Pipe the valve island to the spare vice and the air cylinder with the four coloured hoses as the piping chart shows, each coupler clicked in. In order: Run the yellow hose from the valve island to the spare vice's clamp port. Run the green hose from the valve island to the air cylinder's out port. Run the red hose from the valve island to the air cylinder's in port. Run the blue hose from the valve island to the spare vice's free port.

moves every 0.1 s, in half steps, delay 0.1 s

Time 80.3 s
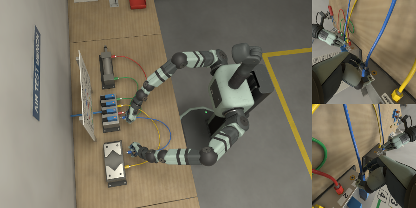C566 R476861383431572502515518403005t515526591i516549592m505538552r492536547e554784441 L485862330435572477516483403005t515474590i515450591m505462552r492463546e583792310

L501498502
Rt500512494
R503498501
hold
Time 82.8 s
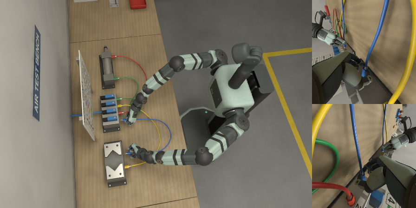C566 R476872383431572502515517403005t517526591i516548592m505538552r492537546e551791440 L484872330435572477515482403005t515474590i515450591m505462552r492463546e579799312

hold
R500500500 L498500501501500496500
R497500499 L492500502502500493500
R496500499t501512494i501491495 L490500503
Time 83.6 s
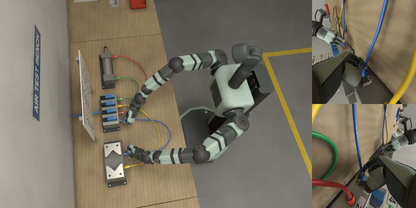C566 R474872383431572502515517403005t516526591i517548592m505538552r492537546e550794440 L481873330438575477515482403005t515474590i515450591m505462552r492463546e577800315

R499492503t501513494i500489493r500499501 L498490501498500507500
R497490503t501512495i500490494 L498490501i502510495m500500501r500501501
R497492503 L498492501499500504500t501488494i503512493
Rt501514493i499488492 Lt501486493i503514492
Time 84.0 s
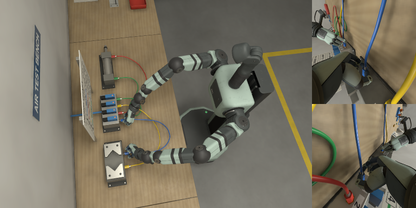C566 R473871383431572502516517403004t516526591i517549592m505538552r492536547e550794440 L480872330436573476516482403005t515474590i515450591m505462552r492464547e577800315

Rt502516491i502487491 Lt501484491i503516490
Rt502518489i503485490 Lt502482490i504517489
Rt502520488i503484489 Lt502480488i504519487
Rt502522485i504483488
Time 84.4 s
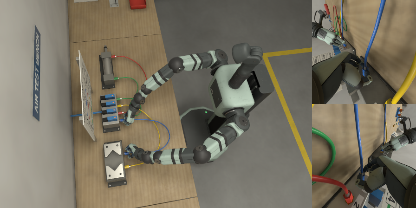C566 R473871382431572502516517403005t517526592i515548591m505538552r492536547e550794440 L480872330435572476516482403005t515474590i516450591m505462553r492464547e577800314

Rt502523485i504482488 L498498501
R495498504 L494498500
R490498503 L492496501
R486498502 L489498499
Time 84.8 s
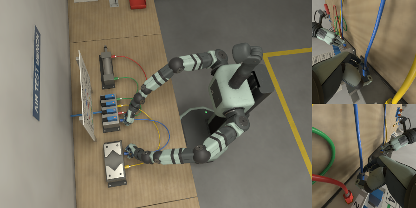C566 R473871382431572502516517403005t517526592i516548591m505538552r492536547e550794440 L480872330435572476516482403005t516473590i516450591m505462553r492464547e577800315

R486498502501500502500 L487498498
R484498501 L485496499
R481500500 L482496497
R480498502 L480498496
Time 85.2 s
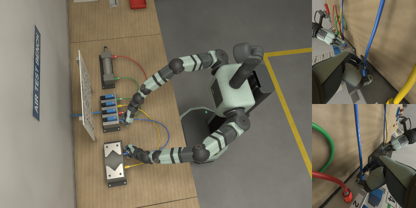C566 R472871382431572502516518403004t519526592i515548591m505538552r492536547e550797439 L479871330435572476515482403005t517473590i516450591m505462553r492464547e575802316

R478498503 L479498494
R477498501t497523485 L480498496
R482498502 L484498497
R479498500t497522486i504481487 L482498495
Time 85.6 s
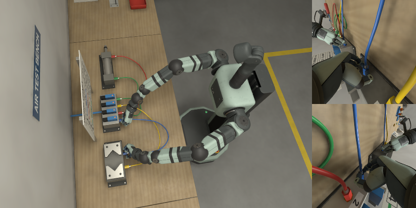C566 R470871382431573502516518403004t521526591i515548591m505538552r492536547e549799439 L477871330435572476515482403005t518473590i516450591m505462553r492464547e574803318

R477498499 L480498496
L480498496
R477498501
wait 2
R486498502 L491500499
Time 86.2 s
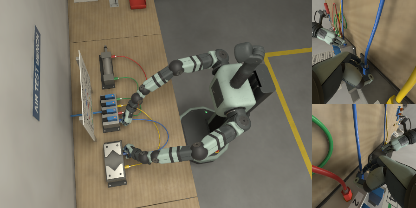C566 R470871382431573502516518403005t521526591i516548591m505538552r492536547e549801439 L476871330435572477515482403005t519473590i516450591m505462553r492464547e573804319

R497498505 L502500499
R506498506 L509500503
R511498509500500500500 L516500505
R513498508 L516500505
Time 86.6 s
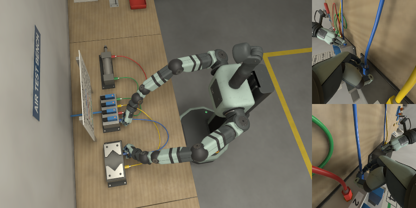C566 R470871382431572502516517403004t521526591i515548591m505538552r492536547e550797439 L477871330434572476516482403005t518473590i515450591m505462553r492464547e574802317

R511498507 L514498504
hold
Rt499522485i505480485
hold
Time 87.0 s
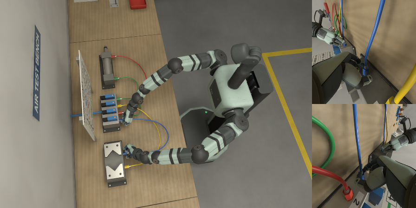C566 R470871382431572502516517403004t519527592i515549592m505538552r492536547e550795440 L477872330434572476516482403004t516473590i515450592m505462553r492464547e576800315

Rt499517490i503484489 Lt502485492i503515490
R505498503t499506497i501494497 L505498503t501494497i501506497
R503498501t500499500i500501500 L501498502t500501500i500499500
R501498502
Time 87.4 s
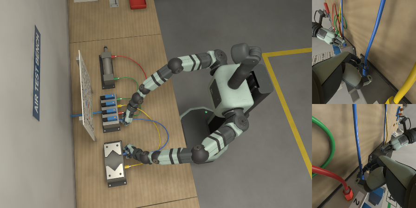C566 R470871383431572502516517403004t519526592i516549593m505538552r492536547e550795440 L477872330435572476516482403005t516473590i515450592m505462553r492464547e576801316

R501498502t500499500 L501498502t500501500i500499500
R501496502t500499500i500501500 L501494502t500501500i500499500
R503488503t500496500i500503500 L501488502t500503500i500497500
R510472505t498493499i499507499m500499503r500499502 L509472503t499507501i499492499m500501503r500501502
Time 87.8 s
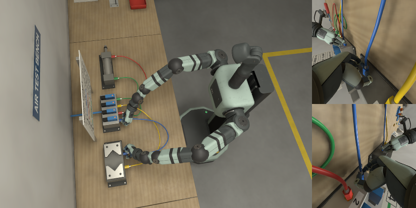C566 R470871382431572502516518403006t520525592i515550593m505538552r492536547e550796439 L477871330435572476516482403007t516475591i515448593m505462553r492464547e575801316

R516460505t496492499i499509499m500499505r500499504 L518458505t499507501i499491499m500501506r500502505
R523446505t496496499r500499504e510458511 L525444505t499504500i499494499m500502506r500502505e519470486
R529438505t497499499m500500505r500499505e515450514 L527436506t499501499m500500506r500501505
R537440509m500500505r500499504 L534438508m500500504r500500504
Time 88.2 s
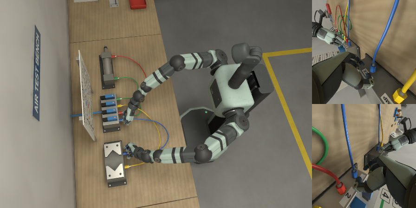C566 R473863383431572502516518403017t516518591i514559592m505537556r492535550e552788441 L480863330435572476516482403018t515482591i514440592m505463558r492466551e579795314

R545446511t499501500r500499504 L543446509i500501500
R556450511t499501500m500499503 L554452512
R561456512r500500501 L561458512m500500501
R556464511 L559464513
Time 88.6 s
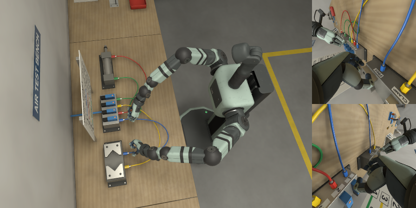C566 R483851384431572502516518403017t515519591i514560592m505537561r492533555e559773444 L489851332435572476516482403017t514481590i514440592m505463562r492466555e588785309

R547472510 L550468513
R533482510 L534478508
R519488507 L520488504
R509494503 L509494501
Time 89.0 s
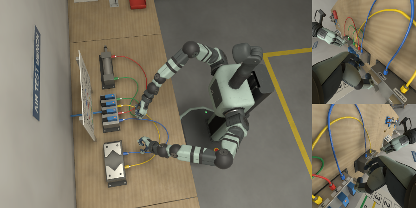C566 R493844386431572502516518403016t514519591i514560592m505536562r492534555e566764446 L500844333434572476516482403017t514481590i514441592m505463562r492466555e597779305

hold
hold
hold
hold
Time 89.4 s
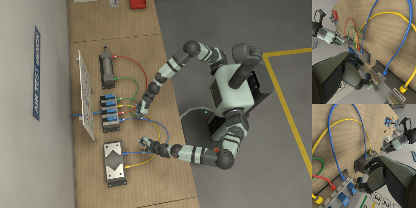C566 R494844386431572502516518403016t514519591i514560592m505536562r492534555e567763446 L501844333435572476516482403017t514481590i514441592m505463562r492466555e598779305

hold
hold
L501498504
hold
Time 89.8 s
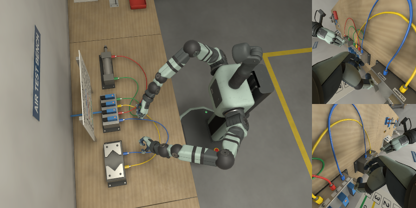C566 R494844386431572502516518403016t514519591i514560592m505536562r492534555e567763446 L501844333435572476516482403017t514481590i514441592m505463562r492466555e598779305

hold
hold
hold
hold
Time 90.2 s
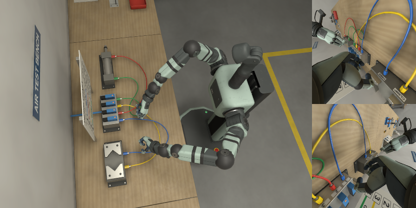C566 R494844386431572502516518403016t514519591i514560592m505536562r492534555e567763446 L501844333435572476516482403017t514481590i514441592m505463562r492466555e598779305

done
